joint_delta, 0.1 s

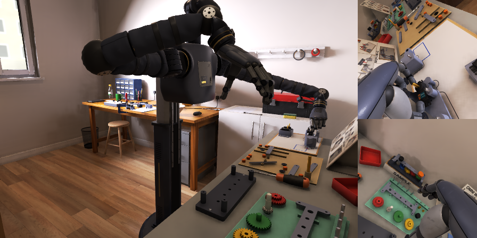R joints 106 89 -85 124 -100 77 -144, 447 -376 314, 0 0 -100, 100 0 0, 96, tips 15 -12 123, 21 106 124, 4 106 125, -13 107 122, -28 104 102. L joints 65 54 -76 53 123 -78 -101, 558 392 54, 4 -5 -100, -1 100 -5, 21, tips 16 -21 107, 17 -70 107, 6 -45 63, -10 -43 56, -22 -42 51. Torso joints 725. Base. Camera 646 -942 388, -57 79 -22, 81 59 0

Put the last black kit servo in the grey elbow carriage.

Rt500500500 L492500502500501508499485t501489496i502512495m500500501r500501500l501501500
